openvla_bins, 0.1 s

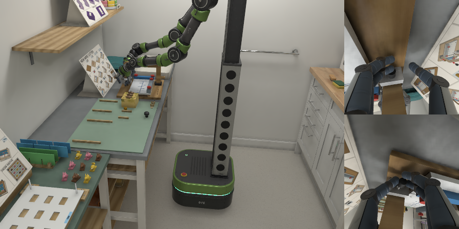R -338 -293 2511, -1 100 -3, 94 2 35, 8, tips 0 -13 145, 12 9 145, -12 14 147. L -364 -237 2392, -21 62 75, -97 -24 -6, 30, tips 0 24 145, 12 -23 147, -12 -23 146. Base. Camera 949, 3 -89 -46

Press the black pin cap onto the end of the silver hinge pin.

128 128 128 128 126 127 0 128 128 128 128 128 128 128 128 128 128 128 128 128 128 128 61 128 128 128 128 128 128 128 128 128 128 128 128
